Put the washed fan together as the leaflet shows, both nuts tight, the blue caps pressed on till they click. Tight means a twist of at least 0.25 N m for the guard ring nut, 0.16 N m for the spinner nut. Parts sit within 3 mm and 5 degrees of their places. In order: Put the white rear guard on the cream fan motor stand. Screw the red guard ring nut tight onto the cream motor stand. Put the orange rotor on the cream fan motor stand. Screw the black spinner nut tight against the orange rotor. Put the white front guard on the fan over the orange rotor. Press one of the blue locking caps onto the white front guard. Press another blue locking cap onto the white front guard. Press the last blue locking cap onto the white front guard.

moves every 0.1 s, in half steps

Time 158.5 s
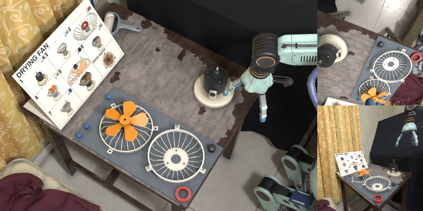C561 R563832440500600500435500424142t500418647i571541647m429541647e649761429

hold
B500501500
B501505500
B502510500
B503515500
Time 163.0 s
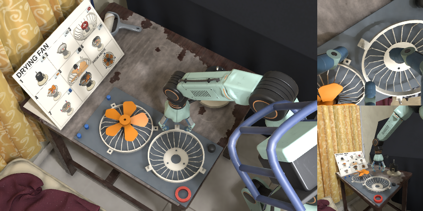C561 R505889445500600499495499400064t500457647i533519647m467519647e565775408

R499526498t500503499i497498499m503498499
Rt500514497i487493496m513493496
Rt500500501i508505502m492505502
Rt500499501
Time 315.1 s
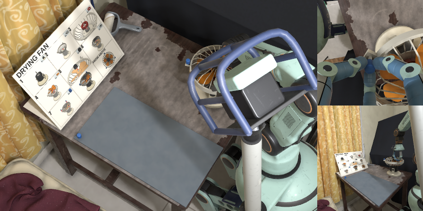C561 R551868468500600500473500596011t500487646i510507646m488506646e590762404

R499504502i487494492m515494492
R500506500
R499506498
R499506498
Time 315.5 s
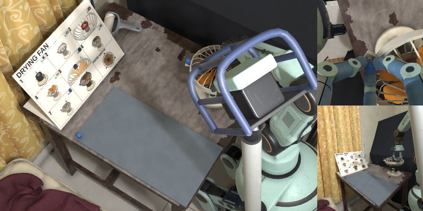C561 R551869468500600500473500596010t500487646i510507646m488507646e589762405

R500506500
R500506500
R502506499
R502504499
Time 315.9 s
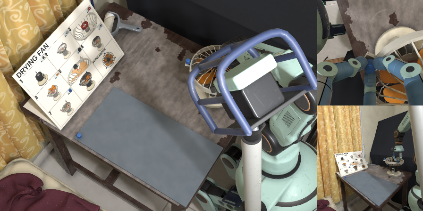C561 R551871468500600500473500596011t500487646i511507646m488507646e589762405

hold
hold
Rt500504498i493497497m508496496
Rt500499500i499500500m501500500
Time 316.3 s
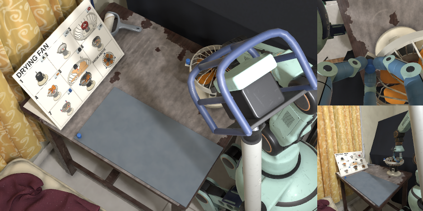C561 R551871468500600500473500596011t500487646i511507646m488507646e589762405

Rt500498500i502501500m498501500
Rt500495500i504503500m495503500
Rt500492500i508505500m492505500
Ri508504501
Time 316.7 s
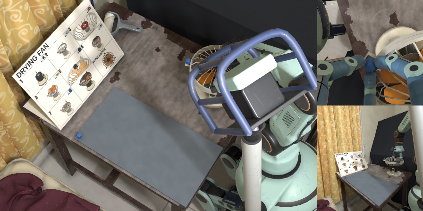C561 R551871468500600500473500596022t500480646i515510646m484510646e589762405

Rt500495501i508504501m494503501
Ri506503501m496502501
Ri502501500m496502501
Rt500499500m499501500
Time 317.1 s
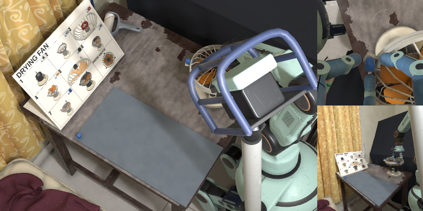C561 R551871468500600500473500596032t500477647i521512646m479512646e589762405

R500496500
R500488500
R500484500
R500482500
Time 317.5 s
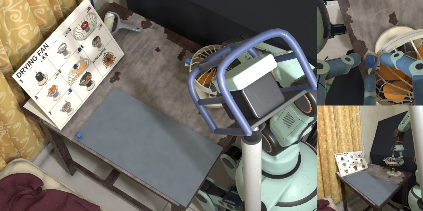C561 R551868468500600500473500596032t500476647i521512646m479512646e590762404

R500484500
R501490502
R501496502
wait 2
Rt500505500i496498500m504498500
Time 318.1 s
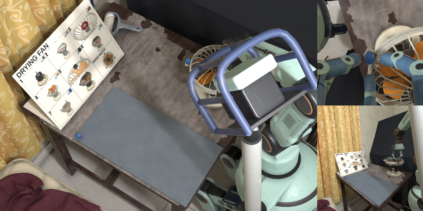C561 R551866468500600500473500596032t500476647i521512646m479512646e590762403

hold
Rt500505500i496498500m504498500
Rt500505500i496497500m504498500
Rt500505500i496497500m504498500
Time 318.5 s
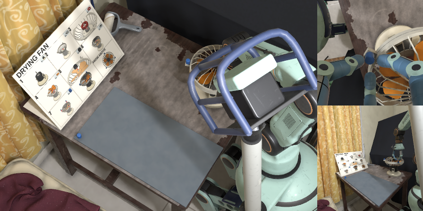C561 R551866468500600500473500596022t500483647i516510646m483510646e590762403

Rt500505500i496497500m504498500
Rt500505500i496498500m504497500
Rt500505500i496498500m504497500
Rt500505500i496498500m504497500
